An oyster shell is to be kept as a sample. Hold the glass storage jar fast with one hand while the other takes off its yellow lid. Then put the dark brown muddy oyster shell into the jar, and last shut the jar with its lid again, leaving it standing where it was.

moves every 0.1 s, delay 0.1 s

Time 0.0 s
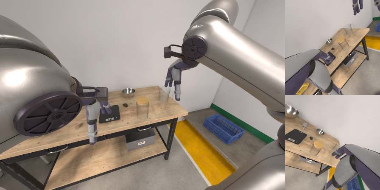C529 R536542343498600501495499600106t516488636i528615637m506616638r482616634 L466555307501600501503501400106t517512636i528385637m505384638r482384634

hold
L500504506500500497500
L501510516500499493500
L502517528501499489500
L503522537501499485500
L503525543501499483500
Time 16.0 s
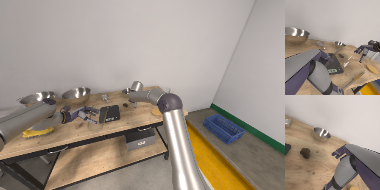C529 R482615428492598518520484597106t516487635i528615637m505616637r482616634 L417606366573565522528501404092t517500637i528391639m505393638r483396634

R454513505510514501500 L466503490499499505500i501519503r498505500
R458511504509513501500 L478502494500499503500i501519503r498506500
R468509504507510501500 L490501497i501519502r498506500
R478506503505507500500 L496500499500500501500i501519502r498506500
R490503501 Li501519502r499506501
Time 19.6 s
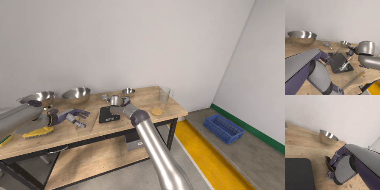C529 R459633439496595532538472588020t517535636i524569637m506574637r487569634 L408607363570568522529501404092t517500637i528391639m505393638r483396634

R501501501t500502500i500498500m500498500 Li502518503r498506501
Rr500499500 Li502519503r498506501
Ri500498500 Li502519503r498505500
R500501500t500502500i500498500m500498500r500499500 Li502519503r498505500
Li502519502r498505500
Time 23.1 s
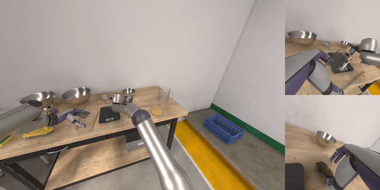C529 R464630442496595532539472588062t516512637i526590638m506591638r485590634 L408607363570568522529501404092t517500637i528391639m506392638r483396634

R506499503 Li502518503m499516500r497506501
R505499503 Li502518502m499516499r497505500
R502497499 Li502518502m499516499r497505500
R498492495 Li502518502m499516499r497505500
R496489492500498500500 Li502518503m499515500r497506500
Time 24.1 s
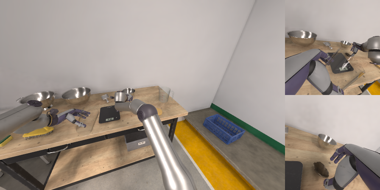C529 R464623437492594532525471592062t516512637i526590638m506591638r485591634 L408607363570568522529501404092t517500637i528391639m505392638r483396634

R498492489499489501500 Lt504459497i502518503m499515500r497505500
R499494492499492501500 Li502518503m499515500r497506500
R499497496 Li502518503m499515500r497506501
R500499499500498500500 Li502518502m499516499r497506501
Li502518502m499515499r497506501
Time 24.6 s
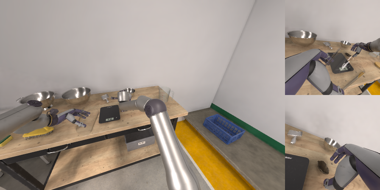C529 R464620433487595530511472595062t516512637i526590638m506591638r485591634 L408607363570568522529501404092t518500637i528391639m505392638r483396634

Li502518502m499515499r497505500
Lt502459497i502518503m499515500r497505500
Li503518503m499515500r497505500
Li503518503m499515500r497506500
Li503518502m499516499r497506500
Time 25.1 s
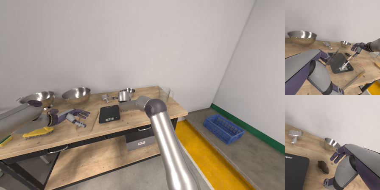C529 R464620433487595530511472595062t516512637i526590638m506591638r485591634 L408607363570568522529501404092t517500638i528391639m505392638r483396634

Rt500502500i500499500m500499500r500499500 Li503518502m499516499r497506501
R497501501500503500500t500508500i499493500m500493500r501493500 Li503518502m499515499r497506501
R494503503501508501500t500513500i499488500m500488500r501488500 Li503518503m499515500r497506501
R490506506501512501500t500512500i499488500m500488500r501488500 Li503518503m499515500r497505500
R488508509502516501500t500510500i499490500m500493500r500495500 Li503518503m499515500r497505500
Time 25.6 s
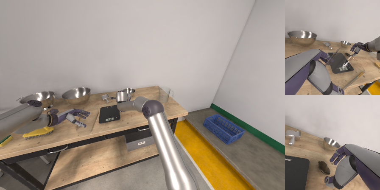C529 R461622434489594532521471593039t516523637i525579638m506580638r486580634 L408607363570568522529501404092t517500638i528391639m505392638r483396634

R486509509502517500500t500502500i500495500m500495500r500495500 Li503518503r497505500
R487508508502517500500t500502500i500497500m500496500 Lt502459497i503518503r497506501
R489511506502514501500m500499500 Li503519502m499516499r497506501
R493513503502509501500t500499500m500499500 Li503519502m499516499r497506501
R497514502501505500500t500501500m500499500 Li503518502m499516499r497505500
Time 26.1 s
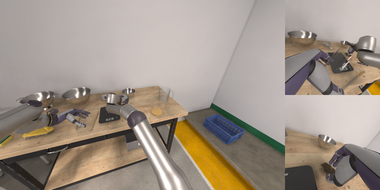C529 R455627438496593536545469584030t516527637i524574638m506575638r486575634 L408607363570568522529501404092t517500638i528391638m505393638r483396634

R498514501t501506499i500496499m500497499 Lt502459497i503518503m499515500r497505500
R500512501t500502500i500500501m500499500 Li503518503m499515500r497505500
R500510500i500501500m500501500 Li503518503m499516500r497506500
R500507500 Li503519503r497506501
Rm500501500 Li503519502m499516499r497506501
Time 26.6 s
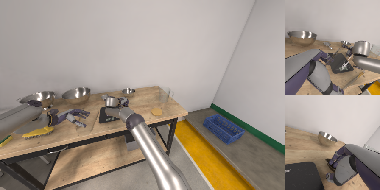C529 R455632438497593537547468583028t516529637i525574638m506574638r486575634 L408607363570568522529501404092t517500638i528391639m506392638r483396634

Rr500499500 Li503518502m499516499r497506501
Ri500499500 Li503518502m499516499r497505500
Li503518503m499516500r496505500
Li503518503m499516500r497505500
Rt500501500i500500501m500499500r500498500 Li503518503r497506500
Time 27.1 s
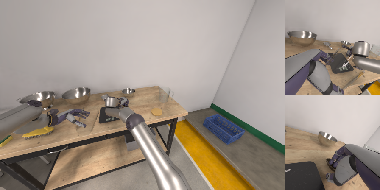C529 R454633438497593537546468583028t516529637i525574638m505574638r486575634 L408607363570568522529501404092t517500638i528391639m506392638r483396634

R501503501t500505500i500501500m500495500r500495500 Li503519502m499516499r497506501
R502503502 Li503519502m499516499r497506501
R502504503t500504500m500495500r500495500 Li503518502m499516499r497506501
R502504504t500504500m500495500r500494500 Li503518503m499516500r496505500
R502504504t500504500m500495500 Lt501459497i503518503m499515500r496505500
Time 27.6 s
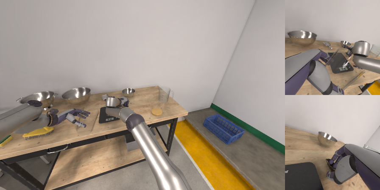C529 R455632439497593537546468583020t517535637i525575638m505567638r487570634 L408607363570568522529501404092t517500638i528391638m506392638r483396634

R502504504t500504500m500495500r501494500 Li503518503r496505500
R502504504t500504500m500501500r501494500 Lt502460497i503519503r496506501
R502504504t500504500m500502500r501494500 Li503519503r496506501
R501504503t500504500r501494499 Li503518502m499516499r496506501
Rt500504500r500498499 Li503518502m499516499r496505500
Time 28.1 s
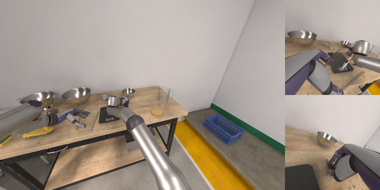C529 R457632441498593537546468583013t517541637i525575638m505566638r487564635 L408607363570568522529501404092t516500637i528391639m506392638r483395634

Rt500504500 Li503518502m499516499r496505500
Rt500504500 Lt503460497i503518503m499516500r496505500
Rt500504500 Li503518503m499516500r496506501
Rt500503499i500498500m500499500r500502500 Li503518503m499516500r496506501
Rt500505497i500496499m500498499 Lt504460497i503518503m499516500r496506501
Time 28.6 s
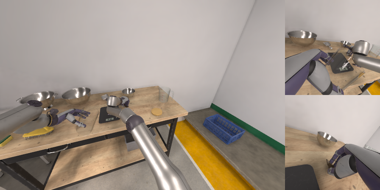C529 R457633441498593537546468583010t517545637i525576638m505566638r487565634 L408607363570568522529501404092t516500637i528391639m505392638r483395634

Rt500506497i500495499m500497499r500499499 Li503518503m499516500r496505500
Rt500505498 Li503519502m499516499r496505500
R500501500 Li503519502m499516499r496505500
R500500500 Li503519502m499516499r496506501
R500499500 Li503518503m499516500r496506501
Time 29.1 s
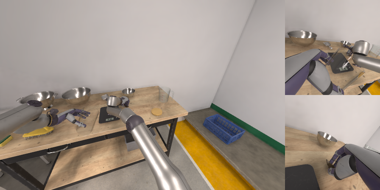C529 R457633441497593537546469583008t517545636i525574638m505565638r487566634 L408607363570568522529501404092t517500638i528391638m505392638r483396634

R500498500t501506498i500496499 Li503518503m499516500r496506500
R500497500t501507498i500496499m500497499 Li503518503m499516500r496505500
Rt501509497i500495499 Li503519502m499516499r496505500
R500498500 Li503519502m499516499r496506501
R500498500 Li503519502m499516499r496506501
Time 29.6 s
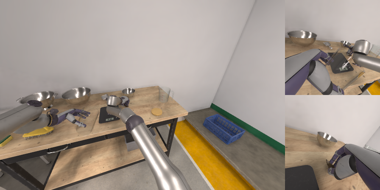C529 R457632441497593537547469583007t517545636i524574638m506565638r487565634 L408607363570568522529501404092t517500638i528391638m505392638r483396634

Rr500498499 Lt502460497i504518503m499516500r496506501
R500499499 Li504518503m499515500r496505500
Li504518503m499515500r496505500
Li504519502m499516499r496505500
Li504519502m499516499r496506500
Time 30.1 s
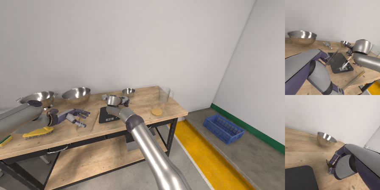C529 R456631441497593537547469583007t517545636i524574638m506565638r487565633 L408607363570568522529501404092t517500638i528391639m506392638r483396634

R502493498 Li504519502m499516499r496506501
R504483494 Li504518503m499515500r496506501
R506474490499499501500 Li504518503m499515500r496506501
R509472488498497502500 Li504518503m499516500r496505500
R515468485497495503500 Li504519503m499516500r496505500
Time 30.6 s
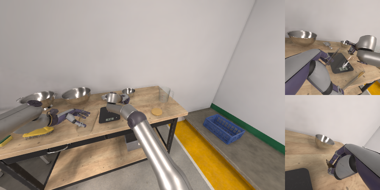C529 R459622437495593536545470584007t517545636i524574638m505565638r487565633 L408607363570568522529501404092t517500638i528391639m506392638r483396634

R520465481495492505500i500495499m500497499r500499500 Li504519502m499516499r496505500
R523462478494490507500t501510497i500494499m500496499 Li504519502m499516499r496506501
R525460477493489508500t501512496i499493498m500496498 Li504519502m499516499r496506501
R525460477493489508500r500497499 L505497503500501503500i504518503m499515500r496506500
R525460477493489508500 L513494508499502506500i504518503m499515500r496505500
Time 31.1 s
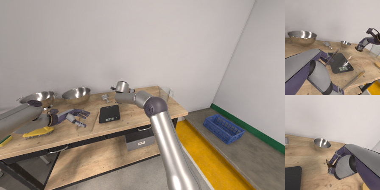C529 R471601426478595524532484593006t517546636i524573638m505565637r487565634 L409607364569569522528502404092t517500638i528391638m506393638r483396634

R523460475492489508500 L522490514497503510500i504518503m499515500r496505500
R520461473492489508500 L527488518497504513500i504519502m499516499r496506501
R512466469491488507500 L532491522497505515500i504519502m499516499r496506501
R503472464490486505500 L534496524497505515500i504519502m499516499r496506501
R490482460490486504500 L529499521497504512500i504518503m499515500r496505500
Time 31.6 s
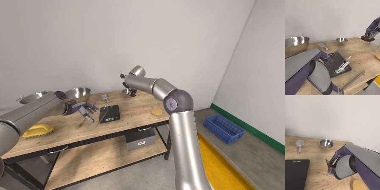C529 R478581407462592500509503600006t517546636i524573637m506565637r487565634 L425603375550586511519501402092t517500638i528391638m506393638r483396634

R480491458490486503500 L522501516498503509500i504518503m499515500r496505500
R473498459489487501500 L512502509i504519503m499515500r496505500
R470501460489488501500 L505500503i504519503m499516499r496506500
R468505465492490500500 Li504519503m499516499r496506500
R469508474494493500500 Li504519502m499516499r496506501
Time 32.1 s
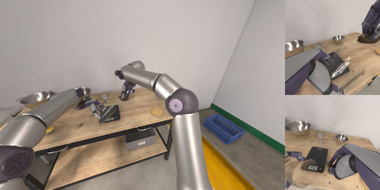C529 R466580387462590478488518598006t517546636i524573637m506564637r487565634 L429604378546589509517501402092t517500638i528391639m505393638r483396634

R470510483496496500500t500509497i500496499m500497499 Li504519502m499515499r496506501
R474511492t500507497r500498499 Li504518502m499515499r496506501
R478510496 Li504518503m499515500r496505500
R483508497 Li504518503m499515500r495505500
R487506497r500499500 Li504519503m499515500r495505500
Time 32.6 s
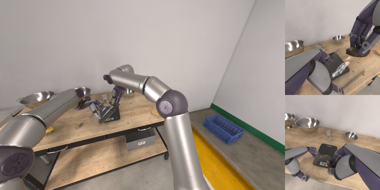C529 R453585382463589474485522596007t517545636i524573637m505564637r487565633 L429604378546588509517501402092t517500638i528391638m506392638r483396634

R489505498 Li504519503m499516500r496506501
R493503499 Li504519503m499516500r496506501
Li504519502m499516499r496506501
R500500500 Lt501460497i504519503m499516499r495505500
Li504519502m499515499r495505500
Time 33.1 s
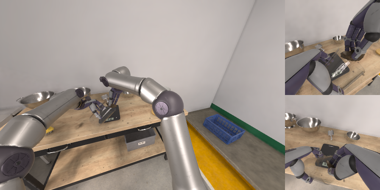C529 R449586381462589474485522596007t517545636i524573637m505564637r487565634 L429604378546588509517501402092t517500638i528391639m505393638r483396634

Rt499507498i500497499r500498499 Li504518502m499515499r495505500
Rt500503500i500499500m500499500r500499500 Li504519502m499515499r495506500
R500501500t500499500i500501500m500501500r500501500 Lt502460497i504519503m499516500r495506501
R500502500 L500499500500500501500i504519503m499516500r495506501
Rt500498499i500502500m500502500r500502500 Li504519503m499515500r495506501
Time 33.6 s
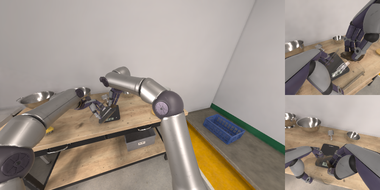C529 R449587381462589474485522596010t517543636i525574637m505566638r487566634 L429604378545589509517501402092t517500638i528391639m506392639r483396634

R500501500t500498500i500502500m500502500r500503500 Li504519502m499516499r495505500
R500501500t500496500i500504500m500504500r500504500 Li504519503m499516499r495505500
R507498501t500485501i501510501m500510500r499510500 Li504519502m499516499r495505500
R517493503t500483500i501511500m500511500r499511500 Li504519503m499515500r495506500
R530489506500499500500i501507500 Li504519503m499515500r495506501
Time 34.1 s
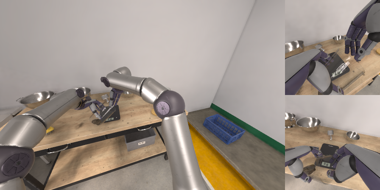C529 R453586382462589474485522596032t517531637i525584638m506575638r486576634 L429604378545589509517501402092t517500637i528391638m506393638r483396634

R540488509t499493500i500501500m500504500 Li504518503m499515500r495506501
R545495514502499498500i500497500 L508498503500500497500i505519502m499516499r495506501
R544504517503498497500i500496500 L518498508501499493500i505519503m499516499r495505500
R543511520504497496500i500496500 L531499513501499489500i505519503m499516499r495505500
R542514521505496496500i500496500 L540500515502498486500i505519503m499515500r495505500
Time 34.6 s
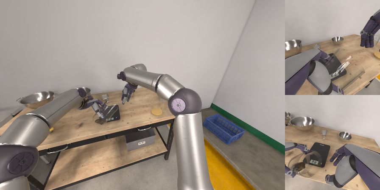C529 R476585390466591476482518597041t516524637i525582638m505579638r486580634 L437604381553584510518501402092t517500638i528391639m506392638r483396634

R542515522505496496500 L546501518502498484500i505519502m499515499r495506501
R542516521505496496500i500498500 L549501519502498483500i505519502m499515499r495506501
R542516521505497496500 L548504520503498482500i505519502m499515499r495506501
R542516521505497496500 L547506520504498483500t503460497i505519503m499515500r495505500
R542517522505496495500 L548510521504499483500i505518503m499515500r495505500
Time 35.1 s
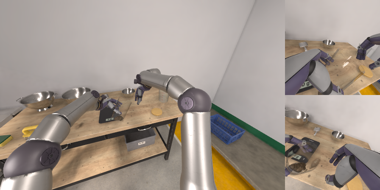C529 R502595403475596484475510596039t516524637i525579638m505579638r486580634 L467606393578560517522499402092t516500637i528391638m506392638r483396634

R540517521505496495500 L547511520504500483500i505519503m499516500r495505500
R540518521505496496500 L547513520504500483500i505519503m499516499r495506501
R539519521505495495500 L546515520505500484500i505519503m499516499r495506501
R539522520506492494500 L543516520505500485500i505519502m499516499r495506501
R537526517507490493500 L539514518504499486500t504460497i505519503m499515500r495505500
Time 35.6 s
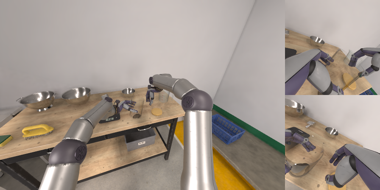C529 R522605414485598490466504594039t516524637i525579638m506579638r486580634 L491613403591536520521501402091t516500637i528391639m506393638r483396634

R534527514507489493500 L528513512503500490500i505519503m499515500r495505500
R529528512506489493500 L514513506502500495500i505518503m499515500r495505500
R523524509505490494500 L504513502i505519502m499516499r495506501
R515516505504492496500 L500511500i505519502m499516499r495506501
R508509502 L499507500500500499500i505519502m499516499r495506501
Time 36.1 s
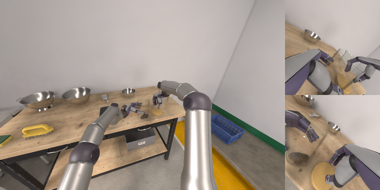C529 R537618421497600499449499586039t516524637i525579638m506579638r486580634 L499619407594527521522502402091t517500638i528391638m506393638r483396634

R502504501500499499500 Li505518503m499515500r495505500
R500501500500500499500 Li505518503m499515500r495505500
Li505519503m499515500r495505500
Lt501460497i505519503m499515500r495506501
Li505519502m499515499r495506501
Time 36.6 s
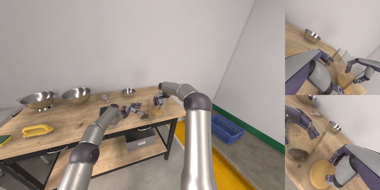C529 R537619421498600500449499586039t516524637i525579638m505579638r486580634 L499619407594526522522502402091t518500638i528391638m505393638r483396634

Li505519502m499515499r495506501
Li505519502m499515499r495505500
Rt500499500i500501500m500501500r500502500 Li505518503m499515500r495505500
R499502500t500493500i501507500m500507500r499507500 Li505518503m499515500r495505500
R497506499t500488500i501512500m500512500r499512500 Li505519503m499515500r495506501
R496510499t500484500i501516500m500516500r499515500 Li505519503m499515500r495506501
R495512498t500482500i502517500m500517500r498517500 Li505519502m499515499r495506501
R496513498t500482500i502516500m500517500r499516500 L500503500i505519502m499515499r495505500
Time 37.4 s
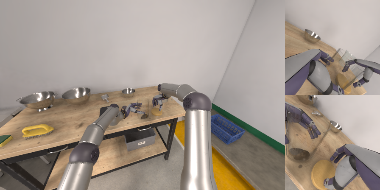C529 R536623420498600499449499586073t516507637i527597638m505597638r484597634 L499619407594526522522502402091t518500638i528391639m506393638r483396634

R498513499t501483500i501513501m500517500r499516500 Lt500460496i505519502m499515499r495505500
R499513500t501487498i501513499m500513499 Lt500460497i505518503m499515500r495505500
R499512500m500508500r499509500 Li505518503m499515500r495506501
R500510500t500497499 Li505518503m499515500r495506501
R501508500m500501500 Li505519503m499515500r495506501
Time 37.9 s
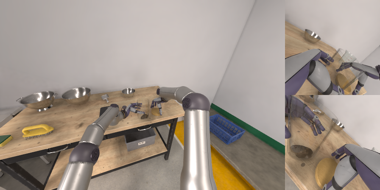C529 R535629420498600499449499586106t517488635i528615637m506616638r482616634 L499619407594526522522502402091t518500637i528391639m506393638r483396634

R500506500 Li505519502m499515499r495505500
R500506500 Li506519502m499515499r495505500
R500506500 Li506518502m499515499r495505500
R500505500 Lt500460497i506518503m499515500r495506501
R500503500 Li506518503m499515500r495506501
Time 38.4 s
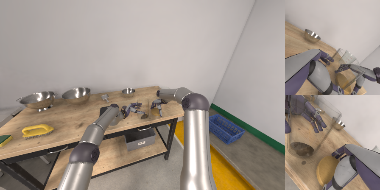C529 R535632420498600500449499586106t517488635i528615637m506616638r482616634 L499619407594526522522502402091t518500637i528391638m505393638r483396634

Lt499460497i506519503m499515500r495506501
Li506519503m499515500r495505500
Li506519502m499515499r495505500
Rt500504501i500499500m500499500r500498500 Li506518502m499515499r495505500
Rt500510501i500495501m500495500r500495500 Li506518502m499515499r495506501
Ri499493501m500495500 Li506518503m499515500r495506501
Rt500506500i499494500m500495500r500496500 Li506518503m499515500r495506501
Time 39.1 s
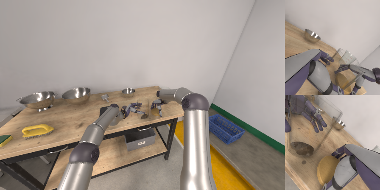C529 R535633420498600500449499586101t517494637i528611638m506613638r483613634 L499619407594526521522502402091t517500637i528391638m506393638r483396634

Rt500506500i500496500m500495500r500496500 Li506518503m499515500r495506500
Rt500501500i500501500m500495500r500496500 Li506519503m499515500r495505500
Rt500504500i500499500m500499500r500496500 Li506519503m499515500r495506500
Rt500520501i499488501m500495500r501494500 Li506519502m499515499r495506501
Rt501536499i498479502m500490500 Li506518502m499515499r495506501
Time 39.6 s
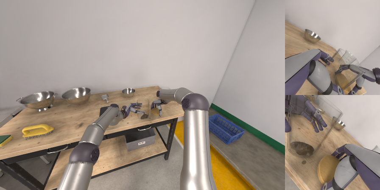C529 R535633420498600500449499586094t517498636i528608638m506609638r483607634 L499619407594526521522502402091t517500637i528391639m505393638r483396634

Rt502545496i498475501m500486500 Li506518502m499515499r495506501
Rm500485500 Li506518503m499515500r494506501
Ri498474501m500484500r500498500 Li506518503m499515500r494506501
Ri498474501 Li506518503m499515500r494506500
Rt503543495i498474501r500495500 Li506519503m499515500r494505500
R499492500 Li506519503m499515500r494505500
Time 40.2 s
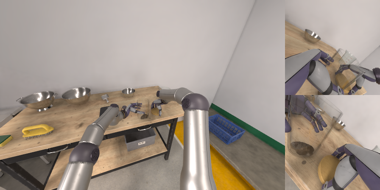C529 R535633420498600500449499586090t516501637i528607638m506609638r484602634 L499619407594526522522502402091t517500637i528391639m505393638r483396634

R499479500 Li506519502m499515499r494506501
R500464498502500501500i498474501r500495500 Li506519502m499515499r494506501
R502454495503500502500 Li506518502m499515499r494506501
R503448493505501502500 Li506518503m499515500r494506500
R503447491506501503500 Li506518503m499515500r494506500
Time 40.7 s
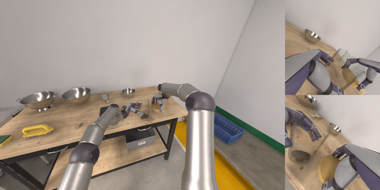C529 R536613418496600504449494586090t516501637i528607638m505609638r484602634 L499619407594526521522502402091t517500637i528391638m506393638r483396634

R502446490507501503500 Li506518503m499515500r494506500
R502448490507501503500 Li506519503m499515500r494506501
R493451489506501503500 Li506519503m499515500r494507501
R482454488505502503500 Li506519503m499515500r494507501
R468464489504503502500 Li506519502m499515499r494506501
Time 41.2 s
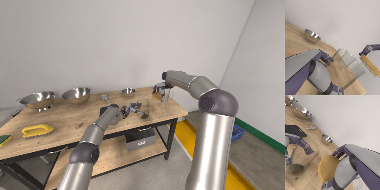C529 R531583412490598517453480586090t516501637i528607638m505609638r484602634 L499619407594526522522502402091t517500637i528391639m505393638r483396634

R457478491502503501500 Li506519502m499515499r494506501
R449491492500502501500 Li506519502m499515499r494506500
R447498492499502500500 Li506518503m499515500r494505500
R455506494 Li506518503m499515500r494505500
R468515496499501501500 Li506519503m499515500r494506501
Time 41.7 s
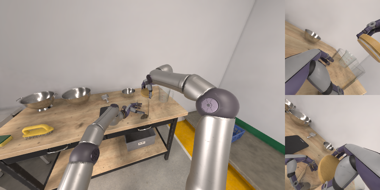C529 R507580408491598518456480588090t516501637i528607638m505609638r484602634 L499619407594526521522502402091t517500637i528391639m506393638r483396634

R483520498 Li506519503m499515500r494507501
R493521500 Li506519503m499515500r494506501
R499514500 Li506519503m499515500r494506501
R500506500 Li506519502m499515499r494506500
Li506519502m499515499r494505500
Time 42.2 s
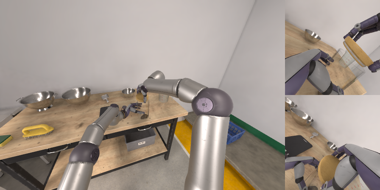C529 R503588407490598517457480588090t516501637i528607638m506609638r484602634 L499619407594526522522502402091t517500637i528391639m505393638r483396634

Li506519502m499515499r494505500
Li506518503m499515500r494506501
Li506518503m499515500r494507501
Li506519503m499515500r494507501
Li506519503m499515500r494506501
Li506519503m499515500r494506501
R502503501500500499500 Li506519503m499515500r494506500
R505507503499501498500 Li506519502m499515499r494505500
R505508502 Li506519502m499515499r494505500
